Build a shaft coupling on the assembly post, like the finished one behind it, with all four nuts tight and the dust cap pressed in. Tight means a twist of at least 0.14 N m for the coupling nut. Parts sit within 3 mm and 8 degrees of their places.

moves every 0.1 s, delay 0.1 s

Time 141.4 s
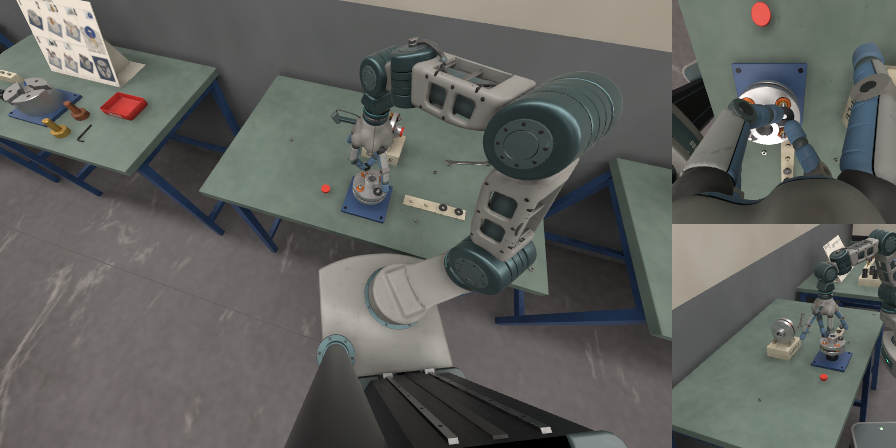C565 R523631361500600500589500546008t500486658i603500653m500514658r397500653e562547303

R501509500
R501510500
R500511500
R500510500
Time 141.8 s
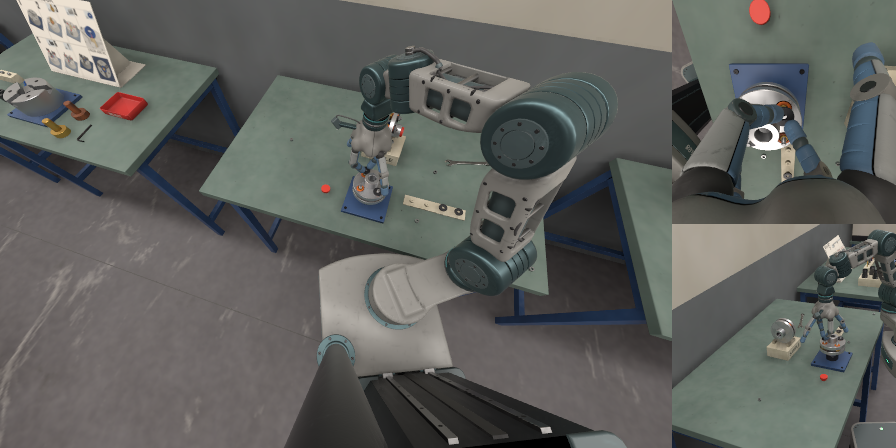C565 R523635360500600500589500546008t500486658i603500653m500514658r397500653e562548304

R500509500
R500506500
hold
hold
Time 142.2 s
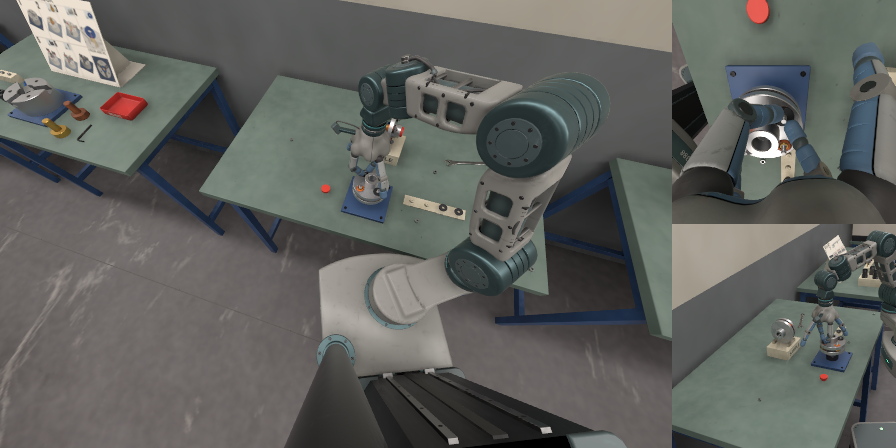C565 R523639361500600500589500546008t500486658i603500653m500514658r397500653e561548305

Rt500504498i502500499m500493496r498500499
Rt500499499i510500494m500499498r490500494
Rt500494500i514500490m500506499r483500489
Rt500492500i514500490m500508500r483500488
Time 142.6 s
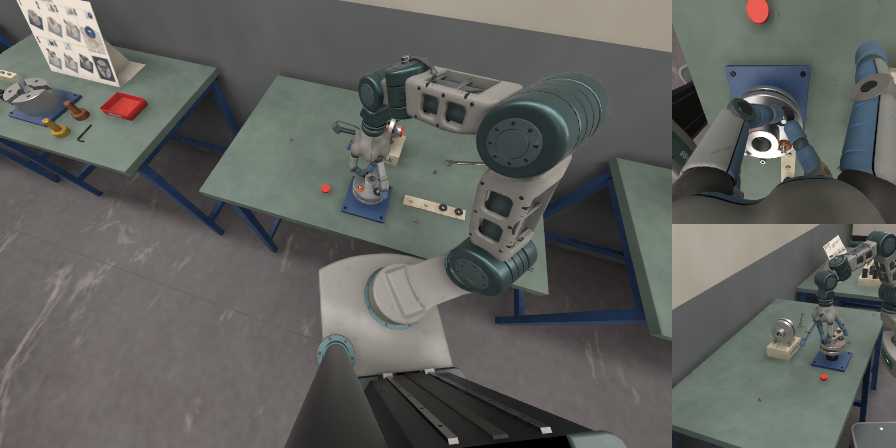C565 R523639360500600500589500546009t500486657i607500651m500514657r392500651e561548305

Ri513500489m500508501r487500489
Ri509500493
hold
Ri503500498
